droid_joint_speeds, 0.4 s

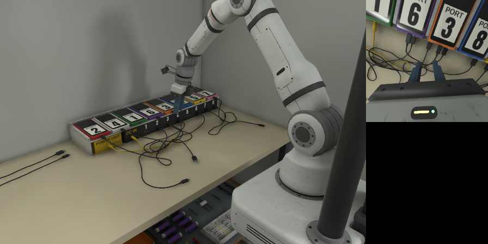R joints 5 37 96 8 38 -38, 661 -37 103, 16 8 -98, 44 -90 0, 28. Torso joints 544. Base. Camera -250 708 600, 69 -58 -43, -65 -76 0

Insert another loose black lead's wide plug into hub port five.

[0.00, -0.08, 0.15, 0.15, 0.03, -0.78, 0.75, 0.000, 0.000, 0.000, 0.000]
